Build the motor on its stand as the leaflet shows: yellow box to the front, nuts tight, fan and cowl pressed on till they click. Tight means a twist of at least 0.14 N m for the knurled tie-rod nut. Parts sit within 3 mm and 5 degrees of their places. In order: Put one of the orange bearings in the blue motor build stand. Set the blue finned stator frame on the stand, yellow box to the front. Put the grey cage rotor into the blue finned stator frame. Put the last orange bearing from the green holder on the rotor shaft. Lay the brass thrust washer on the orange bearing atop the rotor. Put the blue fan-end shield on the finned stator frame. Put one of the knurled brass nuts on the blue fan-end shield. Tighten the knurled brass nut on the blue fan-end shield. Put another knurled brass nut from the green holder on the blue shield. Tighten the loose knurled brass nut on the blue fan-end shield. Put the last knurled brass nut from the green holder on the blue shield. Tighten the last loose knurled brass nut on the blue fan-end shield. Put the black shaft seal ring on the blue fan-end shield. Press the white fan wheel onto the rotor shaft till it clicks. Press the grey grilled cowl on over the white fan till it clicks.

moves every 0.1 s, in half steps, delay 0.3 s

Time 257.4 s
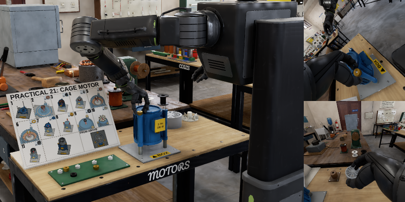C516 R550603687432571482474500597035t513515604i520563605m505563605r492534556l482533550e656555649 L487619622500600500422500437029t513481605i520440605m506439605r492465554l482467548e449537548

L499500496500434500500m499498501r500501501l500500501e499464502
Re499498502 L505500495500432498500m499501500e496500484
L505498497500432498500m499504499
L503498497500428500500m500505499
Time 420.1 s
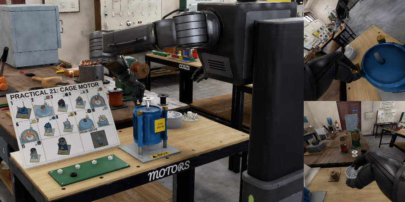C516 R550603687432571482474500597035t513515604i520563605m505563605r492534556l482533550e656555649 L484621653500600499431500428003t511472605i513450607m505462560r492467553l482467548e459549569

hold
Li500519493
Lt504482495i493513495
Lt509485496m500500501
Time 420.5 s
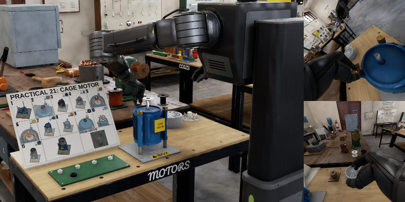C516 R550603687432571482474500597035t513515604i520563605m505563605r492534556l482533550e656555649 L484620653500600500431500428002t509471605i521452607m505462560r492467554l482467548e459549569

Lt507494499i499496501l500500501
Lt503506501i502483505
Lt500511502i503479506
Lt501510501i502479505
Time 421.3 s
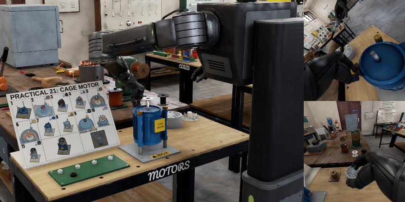C516 R550602686432571482474499597035t513515604i520563605m505563605r492534556l482533550e656555649 L484621651500600499430499428000t508475605i517464602m505462560r492467554l482467549e459550569

Lt499499500i499501499m500501501r500500501
Lt500498499i498498498m500501502r500500502l501500501
Li498497499
Li498499499
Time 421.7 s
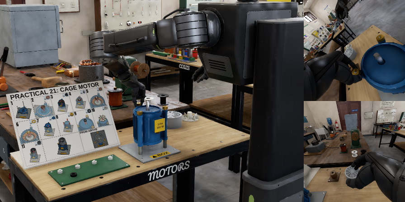C516 R550603687432571482474500597035t513515604i520563605m505563605r492534556l482533550e656555649 L485621653500600499431499428010t511478605i516448606m505462561r492467554l481467549e460549570

Lt502499500i499500500
Lt501499500
hold
hold
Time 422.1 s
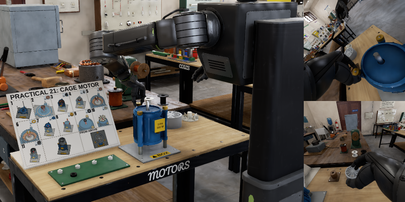C516 R550603687432571482474500597035t513515604i520563605m505563605r492534556l482533550e656555649 L484621653500600500431499428011t512477604i513445605m506463563r492467556l482467550e459549569

hold
hold
Lt500501500i500499500
Lt500506500i500494500
hold
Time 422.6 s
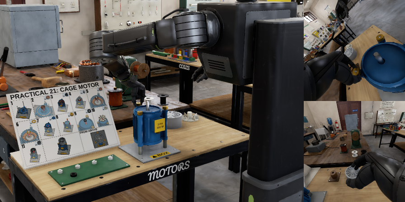C516 R550603687432571482474500597035t513515604i520563605m505563605r492534556l482533550e656555649 L484621653500600500431499428011t512477605i513444606m506463563r492467556l482467550e459549569

hold
hold
hold
hold
hold
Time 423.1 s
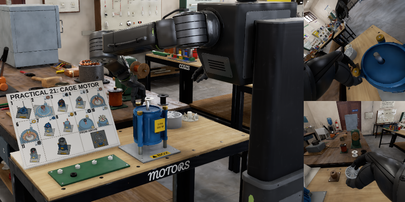C516 R550603687432571482474500597035t513515604i520563605m505563605r492534556l482533550e656555649 L484621653500600500431499428019t512483605i513438606m505463563r492467556l482467550e459549569

L500494498
L500486498500498500500
L500476498500492500500
L501478496500482500500
L501482498500472500500
L500488498502464500500
L500490498502460500500e494460501
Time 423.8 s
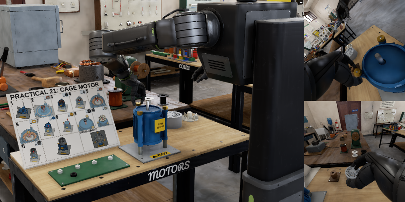C516 R550603687432571482474500597035t513515604i520563605m505563605r492534556l482533550e656555649 L484619653500600499432499426019t512483605i513438606m505463563r492467556l482467550e458547569

L500492498500458500500
L500492498500458500500
L501494498500470500500
hold
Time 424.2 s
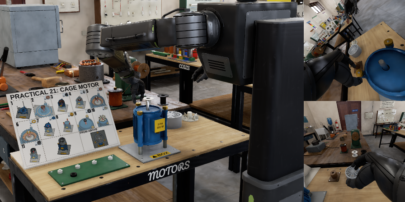C516 R550603687432571482474500597035t513515604i520563605m505563605r492534556l482533550e656555649 L484617653500600500449500414019t512483605i513438606m505463563r492467556l482467550e457541568

L501496498500494500500
hold
hold
hold
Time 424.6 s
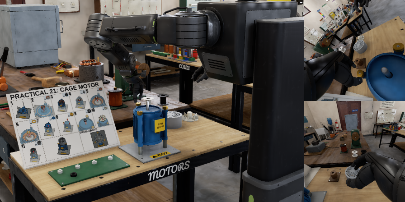C516 R550603687432571482474500597035t513515604i520563605m505563605r492534556l482533550e656555649 L484616653500600500464499407019t512483605i513438606m505463563r492467556l482467550e457536569

Li500499500
Lt500505501i501493501m499500507
Lt500514501i501485501m499495523
Lt500522500i503479500m499473538
Lt501522498i506482498m501452533
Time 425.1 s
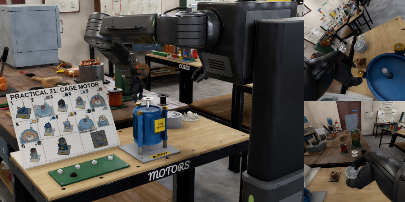C516 R550603687432571482474500597035t513515604i520563605m505563605r492534556l482533550e656555649 L484616653500600499464499407022t512484605i513436606m505463564r492467556l482467550e457536569

Li504489497m501454516
Li503495498m500476502
Lm500490499
Lm500496500
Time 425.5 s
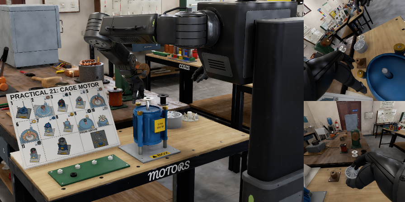C516 R550603687432571482474500597035t513515604i520563605m505563605r492534556l482533550e656555649 L484616653500600499464499407078t513508604i518415606m505420606r492467556l482467550e457536569

hold
Lt500492501i501502500m500506500
Lt500486501i501507500m500512500
Lt500485500i500509499m500512500
Lt500488500m500512500
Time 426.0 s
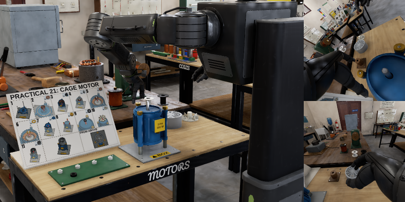C516 R550603687432571482474500597035t513515604i520563605m505563605r492534556l482533550e656555649 L484616653500600499464499407080t513510603i519415605m505411605r492467556l482467550e457536569

Lt500488500i500508499m500512500
Lt500493500i500511500m500512500
Lt500494500i500513500m500511500
Lt500496500i500505500m500505500
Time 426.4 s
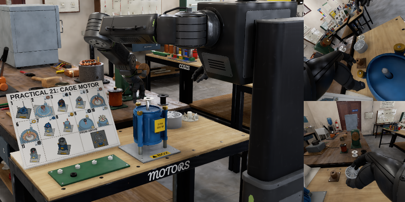C516 R550603687432571482474500597035t513515604i520563605m505563605r492534556l482533550e656555649 L484616653500600499464499407054t513493604i520425605m505427605r492467556l482467550e457536569

Li500504500m500503500
Lt500497500
Lm500502500r500499499
Lt500501500m501500500
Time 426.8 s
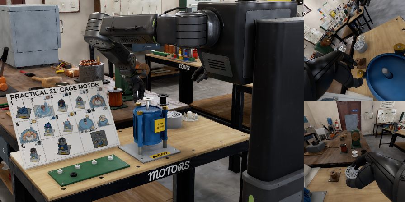C516 R550603687432571482474500597035t513515604i520563605m505563605r492534556l482533550e656555649 L484616653500600499464499407034t513484604i520437605m505438605r492467556l482467550e457536569

Lt500498500i500501500m500501500
Lt500493499i500504499m500503499r500500499l500500499
Lt499500500i501500500m499500500r500500501l500501500
Lt500501500i500499500m500499500
L501500496l500500501
L501504496
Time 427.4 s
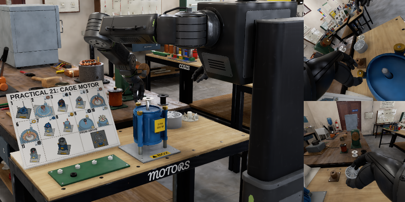C516 R550603687432571482474500597035t513515604i520563605m505563605r492534556l482533550e656555649 L484616653500600499464499407026t513480604i520441605m505441605r492466555l482467549e457536569

L501508496
L501514498
L501516498
L500518498
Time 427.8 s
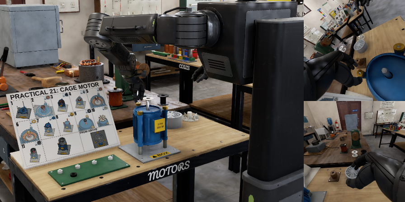C516 R550603687432571482474500597035t513515604i520563605m505563605r492534556l482533550e656555649 L484617653500600499464499407030t513482604i520439605m505440605r492466556l482467550e457536569

L500516498
L501512496
L501506496
hold
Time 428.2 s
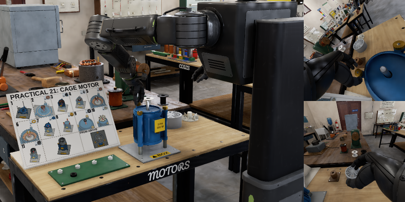C516 R550603687432571482474500597035t513515604i520563605m505563605r492534556l482533550e656555649 L484620653500600499464499407030t513482604i520439605m505440605r492466556l482467550e458538570

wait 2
Lt500497500i500503500m500503500
Lt500496500i500504500m500504500
Lt500496500m500504500
Lt500496500i500504500m500504500
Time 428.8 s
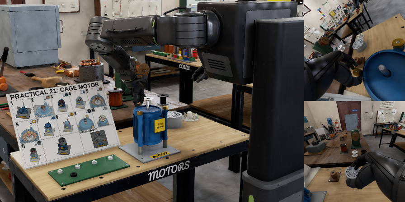C516 R550603687432571482474500597035t513515604i520563605m505563605r492534556l482533550e656555649 L484621653500600499464499407028t513481604i520440605m505440605r492466556l482467550e458539570

Li500504500m500504500
Lt499497500i500504500m500504500
Lt499496500i500504500m500504500
Lt500496500i500504500m500505500
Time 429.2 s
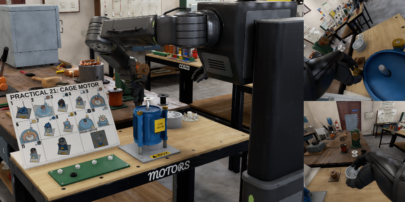C516 R550603687432571482474500597035t513515604i520563605m505563605r492534556l482533550e656555649 L484621653500600499464499407019t513477604i520445605m505446605r492466556l482467550e458539570

Lt500495500i500505500m500505500
Lt500494500i500506500m500505500
Lt500493500i499506500m501505500
Lt500492499i499507499m501506499
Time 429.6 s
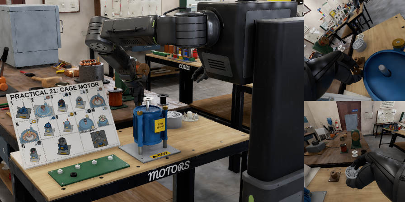C516 R550603687432571482474500597035t513515604i520563605m505563605r492534556l482533550e656555649 L484620653500600500464499407013t513475605i521448606m505450606r492466556l482467550e458539570

Lt499491499i499502499m501507499
Lt499491497i498506498m500505497r500500499
Lt500485495i497509497m499507496r500500497l500500498
Lt501479492i496513496m499510494l501500498
Lm500510495r500500497l501500498
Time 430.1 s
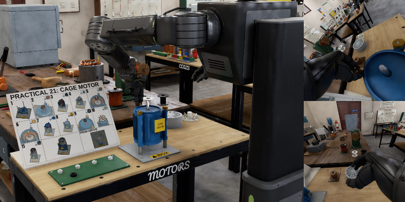C516 R550603687432571482474500597035t513515604i520563605m505563605r492534556l482533550e656555649 L484620653499600500464499407008t513473606i522451606m505453607r492466556l482467550e458539570

L502502500l501500498
Lr499500498
Lr499500498l500500498
Lr500500498l500500498
Lr500500498
Lr500500498l501499498
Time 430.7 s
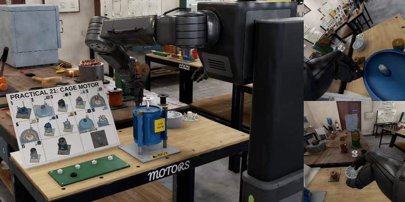C516 R550603687432571482474500597035t513515604i520563605m505563605r492534556l482533550e656555649 L484621653500600499464499407005t514471605i521452607m505454606r492466550l482467546e458539570

Lr500499498
Ll500499498
Lr500499499
Ll500499499
Lr499499499
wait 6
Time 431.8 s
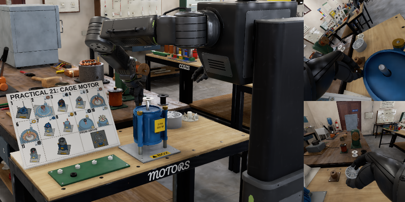C516 R550603687432571482474500597035t513515604i520563605m505563605r492534556l482533550e656555649 L484621653500600500464499407005t514471605i521452607m505455605r491464547l481465543e458539570

hold
hold
hold
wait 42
L501500498500514500500
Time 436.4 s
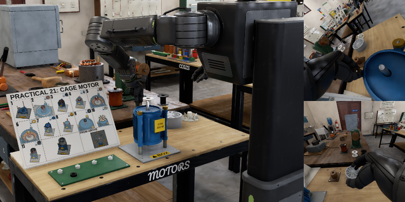C516 R550603687432571482474500597035t513515604i520563605m505563605r492534556l482533550e656555649 L484621653500600500464499407005t514471605i521452607m505455605r491464547l481465543e458539570

L501500498500528500500t501476491i497514495m499511495
L501500498500540500500t501475490i496514494
L503500497500542500500
L503500497501532498500m501509495
Li497515494
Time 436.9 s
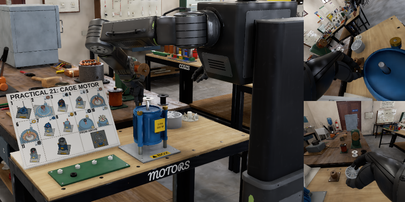C516 R550603687432571482474500597035t513515604i520563605m505563605r492534556l482533550e656555649 L484621653499600499453499412004t516471605i522452607m504456605r491464547l481465543e458543569

hold
Lt497475489
hold
hold
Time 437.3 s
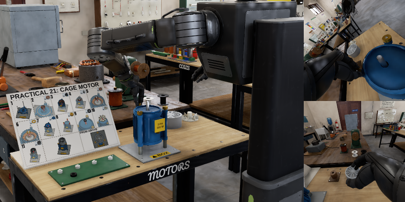C516 R550603687432571482474500597035t513515604i520563605m505563605r492534556l482533550e656555649 L484621653500600500441500419003t519471605i521452607m506459604r491464547l481465543e458547568

hold
hold
L505498497500514502500i495516494
L505500495499528502500t496475490
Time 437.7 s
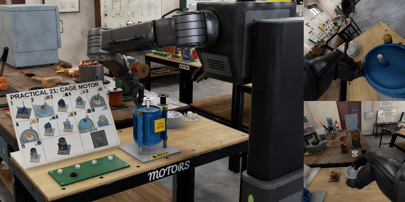C516 R550603687432571482474500597035t513515604i520563605m505563605r492534556l482533550e656555649 L484621653500600500441500419000t519470605i522451607m505464601r491464547l481465543e458547568

L505500497498540500500m501496503
L505500497500542500500i498518493
L506502499500530498500m501497502
L505502497500516500500
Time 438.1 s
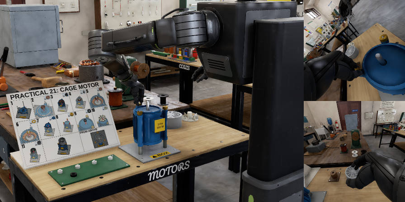C516 R550603687432571482474500597035t513515604i520563605m505563605r492534556l482533550e656555649 L484620653499600500432500427000t521467605i519449607m504469598r491464547l481465543e459549569

Lt493480491i494515494m501496503
Lt494486493
Lt499491495
Lt501496498i498507497
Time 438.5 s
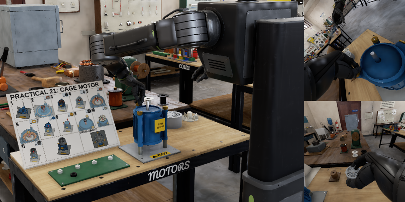C516 R550602686432571482474499597035t513515604i520563605m505563605r492534556l482533550e656555649 L485619652500600500422501437000t516455601i522456606m504468599r491464547l481465543e461551570

L495514495t501500500
hold
Li498503499
hold
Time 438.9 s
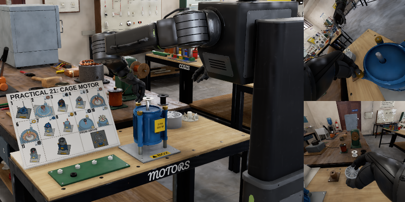C516 R550603687432571482474500597035t513515604i520563605m505563605r492534556l482533550e656555649 L485618654500600501422501437000t513446596i519464602m504467599r491464547l481465543e461551571

Lt501501501i498504499
hold
L498514490t501503502i499503499m500498502e501500504
L500506490t501506504i499501500m500497503
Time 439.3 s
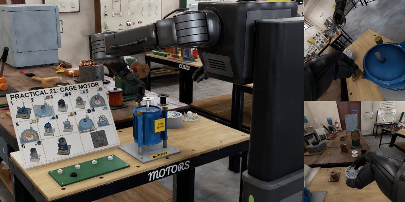C516 R550603687432571482474500597035t513515604i520563605m505563605r492534556l482533550e656555649 L485618654500600501423500437000t513446596i519464602m504467599r491464547l481465543e461551571

L500494490t501508505i499499501m501496504
L500482490t501508504m501496503
L502474491498498500500t500507502i499500500
L501466496500484500500t500506502i500499500m500497502r500500501l501500501
